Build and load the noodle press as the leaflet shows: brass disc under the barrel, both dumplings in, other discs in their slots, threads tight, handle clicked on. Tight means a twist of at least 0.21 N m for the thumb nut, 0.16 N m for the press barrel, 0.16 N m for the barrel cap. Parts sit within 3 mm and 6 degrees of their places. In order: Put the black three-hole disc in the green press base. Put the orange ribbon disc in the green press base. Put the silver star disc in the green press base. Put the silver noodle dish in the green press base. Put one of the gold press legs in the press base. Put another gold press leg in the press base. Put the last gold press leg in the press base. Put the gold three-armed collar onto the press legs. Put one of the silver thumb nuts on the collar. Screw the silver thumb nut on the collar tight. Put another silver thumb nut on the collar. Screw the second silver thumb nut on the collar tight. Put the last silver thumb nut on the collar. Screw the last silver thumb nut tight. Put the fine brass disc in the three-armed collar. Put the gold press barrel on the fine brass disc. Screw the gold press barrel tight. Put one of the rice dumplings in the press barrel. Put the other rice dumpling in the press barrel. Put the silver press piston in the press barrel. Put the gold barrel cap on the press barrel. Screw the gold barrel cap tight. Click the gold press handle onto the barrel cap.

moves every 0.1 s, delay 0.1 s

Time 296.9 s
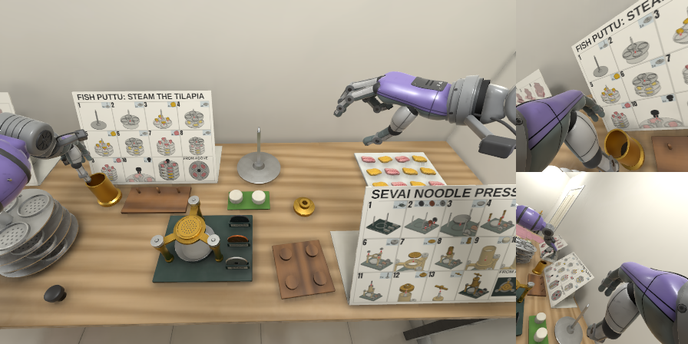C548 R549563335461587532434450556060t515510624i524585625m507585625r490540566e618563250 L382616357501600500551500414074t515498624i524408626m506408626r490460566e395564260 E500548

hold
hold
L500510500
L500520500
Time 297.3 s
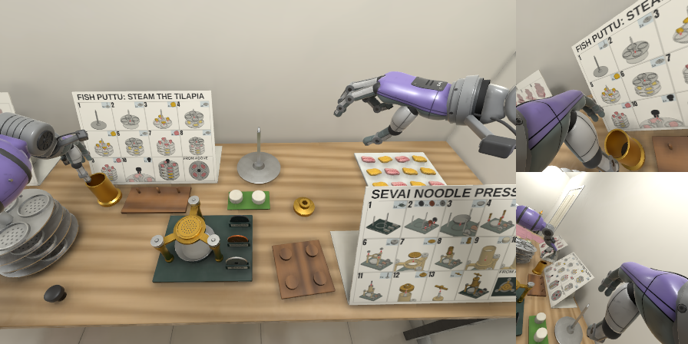C548 R549563335461587532434450556060t515510624i524585625m507585625r490540566e618563250 L382617357500600500551500414075t515498624i524408626m506408626r490460566e395564261 E500548

L501526499
L500524499
L500524500
L500523500501500500500
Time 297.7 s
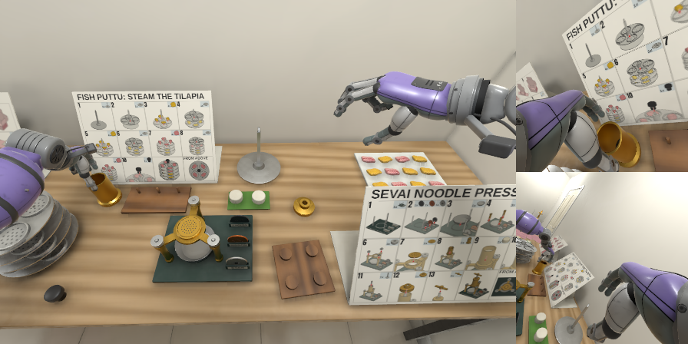C548 R549563335461587532434450556060t515510624i524585625m507585625r490540566e618563250 L382628356500600499551500414075t515498624i524408626m506408626r490460566e398568261 E500548

L501522500
L500518500
L500510500
hold
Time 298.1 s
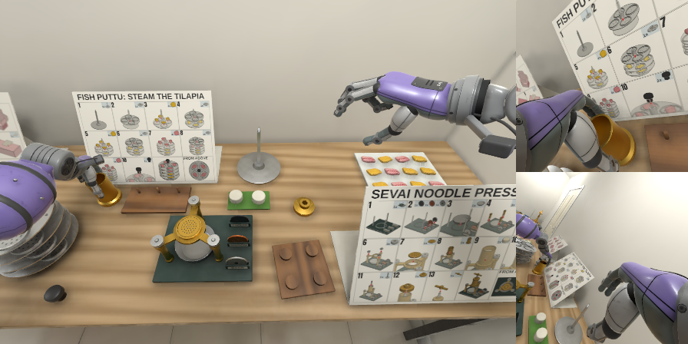C548 R549563335461587532434450556060t515510624i524585625m507585625r490540566e618563250 L382635356500600500551500414075t515498624i524408626m506408626r490460566e401571262 E500548

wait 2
Lt500497500i500502500m500503500
Lt500495500i500504500m500505500
Lt500495500i500504500
Lt500495500i500504500m500505500
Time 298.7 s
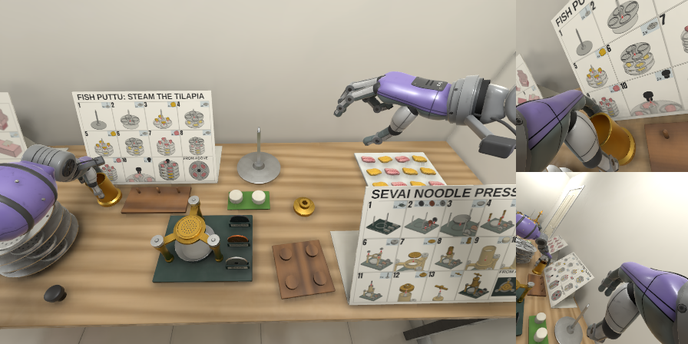C548 R549563335461587532434450556060t515510624i524585625m507585625r490540566e618563250 L382635356500600500551500414070t515495624i524411626m506411626r490460566e401571262 E500548

Lt500495500i500504500m500505500
Lt500495500i500504500m500505500
Lt500495500i500505500m500505500
Lt500496500i500505500m500506500
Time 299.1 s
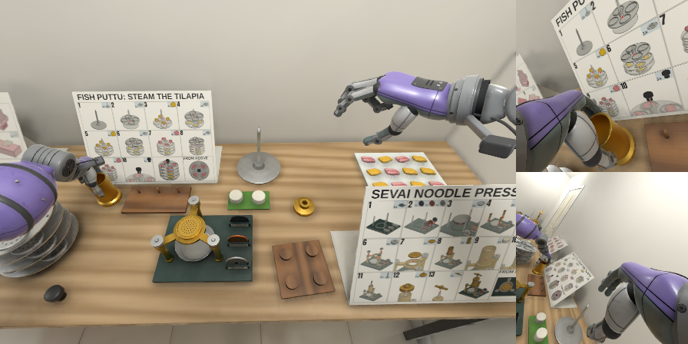C548 R549563335461587532434450556060t515510624i524585625m507585625r490540566e618563250 L382635356500600500551500414058t515489624i524416626m506417626r490460566e401571262 E500548

Lt500501500i500505500m500506500
Lt500497500i499501500m500502499
Lt501488499i499505499m500505498r500500498
Lt501479497i499508499m500509497r500500497
Lt501477497i499510499m500511498r500500497
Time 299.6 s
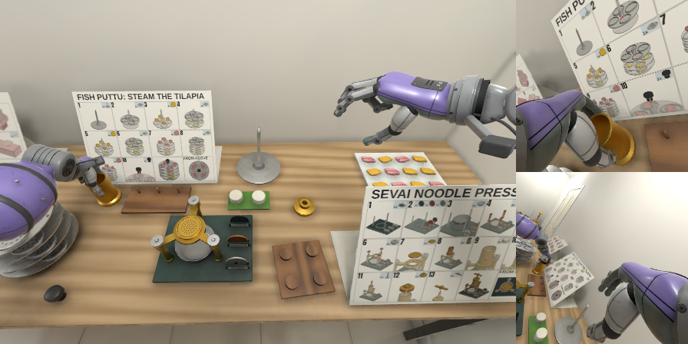C548 R549563335461587532434450556060t515510624i524585625m507585625r490540566e618563250 L382635356500600500551500414052t515487624i524419625m506420625r490460565e401571262 E500548

Lt501477496i499512498m500512497r500500497
Lr500500497
Li499512499r500500497
Li499511499r500500497
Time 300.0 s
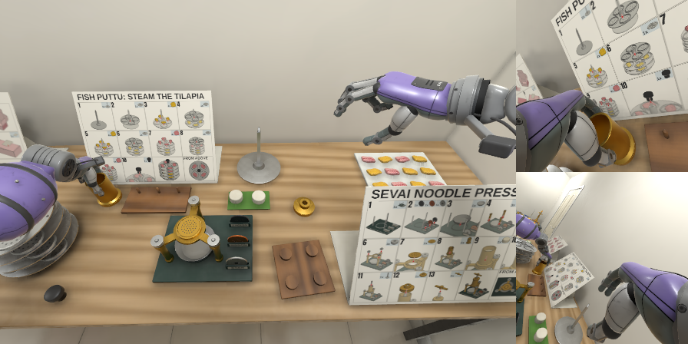C548 R549563335461587532434450556060t515510624i524585625m507585625r490540566e618563250 L382635356500600500551500414051t515486624i524420625m506421625r490460560e401571262 E500548

L500498500
L500489501r500499497
L501479500500501500500
L507466497500505500500
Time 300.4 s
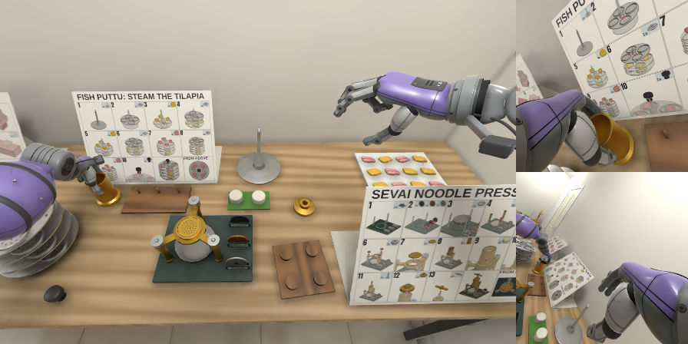C548 R549563335461587532434450556060t515510624i524585625m507585625r490540566e618563249 L382633356500600500551500414051t515486624i524420625m506421625r490459557e401570261 E500548

L517460492500509500500r500499499
L527458486500514500500
L534459482500518500500e477479479
L536459481500520499500
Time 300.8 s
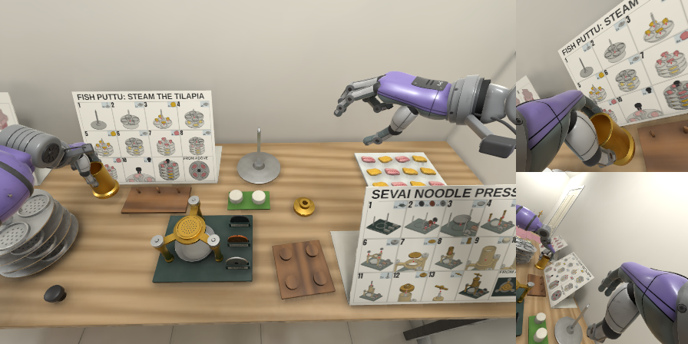C548 R549563335461587532434450556060t515510624i524585625m507585625r490540566e618563250 L390618352499600500537500407051t515486624i524420625m506421625r490458556e394565256 E500548

L538459481500520499500
L538460480499520499500
L540462479499521499500
L543465478500523499500
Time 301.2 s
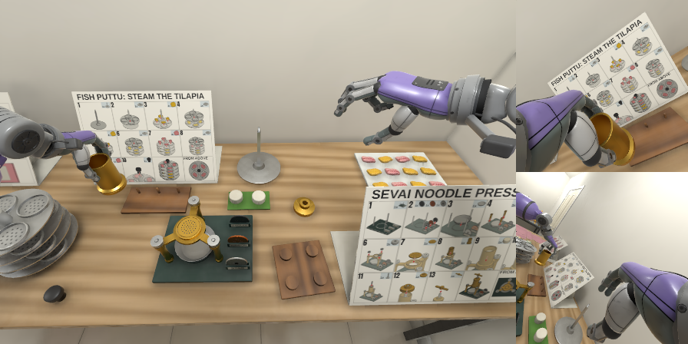C548 R549562335461587532434450556060t515510624i524585625m507585625r490540566e618563250 L405602344500600500509500400051t515486624i524420625m506421625r490458556e386556248 E500548

L546471476500524499500
L548479475499524500500
L548486475499523500500
L550496475499522499500
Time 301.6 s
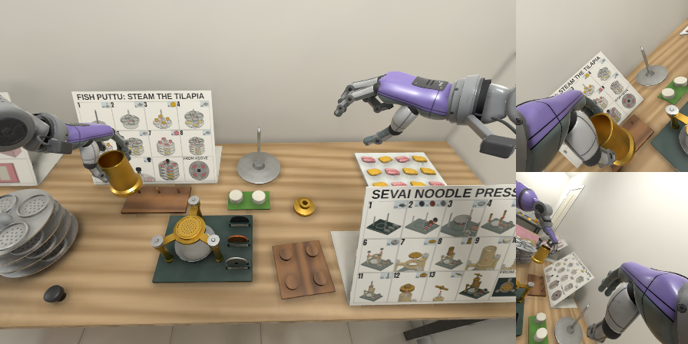C548 R549562335461587532434450556060t515510624i524585625m507585625r490540566e618563250 L424592335499600500476500403051t515486624i524420625m506421625r490458556e383551245 E500548

L551504475500521499500
L549512475500520499500
L548516475500520499500
L543516477499518499500
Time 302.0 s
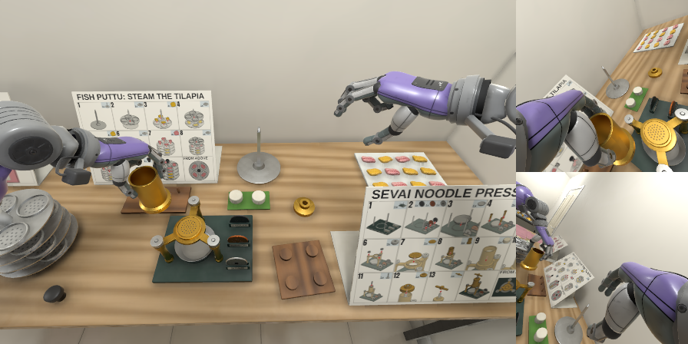C548 R549562335461587532434450556060t515510624i524585625m507585625r490540566e618563250 L445595324499600500449500414051t515486624i524420625m506421625r490458556e385553246 E500548

L539515479499516499500
L529511484500512500500
L521508489500509500500
L511503494
